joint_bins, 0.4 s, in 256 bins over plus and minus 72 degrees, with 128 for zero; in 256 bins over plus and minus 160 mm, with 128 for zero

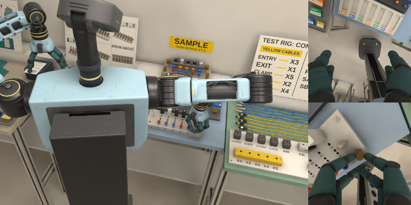R joints 52 108 -92 129 -108 53 -7, 253 -421 49, 0 0 -100, -83 -56 0, 16, tips 18 -16 131, 19 16 131, -19 8 128, -19 -8 128. L joints 104 60 -78 124 -70 106 -23, 362 203 341, 0 0 -100, 0 -100 0, 112, tips 19 66 131, 19 -66 131, -19 -66 131, -19 66 131. Torso joints 797. Base. Camera -620 -89 992, 75 -11 -66, -11 -99 4

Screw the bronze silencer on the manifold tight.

120 131 133 126 132 124 34 47 128 127 128 128 128 128 128 134 130 128 123 130 128 128 128 128 128 128 128 255 128 128 128 128 128 128 128 128 128 128 128 128 128 128 128 128
